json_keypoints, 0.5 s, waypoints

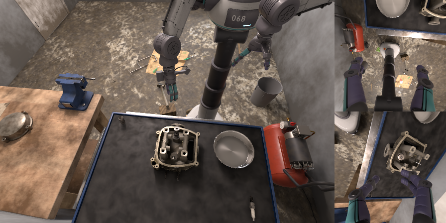R 407 -228 1160, 30 7 -95, 85 44 30, 35, tips 0 -24 96, 8 22 97, -8 22 97. L 326 17 1246, 0 0 -100, 0 -100 0, 83, tips 0 50 96, 8 -49 97, -8 -49 97. Camera 757 -165 1624, -52 -12 -85, -14 99 -5
{"right": {"points": [370.4, -236.8, 1273.9, 383.4, -240.5, 1151.5, 429.8, -216.2, 1168.0], "thumb": [0.0, -23.8, 96.4], "index": [7.6, 22.5, 96.6], "middle": [-7.6, 22.5, 96.6]}, "left": {"points": [325.9, 16.7, 1366.2, 325.8, -34.8, 1246.2, 325.8, 68.4, 1246.2], "thumb": [0.0, 50.0, 96.0], "index": [7.6, -49.3, 96.7], "middle": [-7.6, -49.3, 96.7]}}

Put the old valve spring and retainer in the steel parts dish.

{"right": {"points": [415.0, -198.9, 1194.5, 438.6, -199.0, 1073.7, 488.6, -198.0, 1095.8], "thumb": [0.0, -24.4, 95.8], "index": [7.6, 22.8, 96.6], "middle": [-7.6, 22.8, 96.6]}, "left": {"points": [325.7, 16.9, 1366.2, 325.7, -34.7, 1246.2, 325.7, 68.5, 1246.2]}}
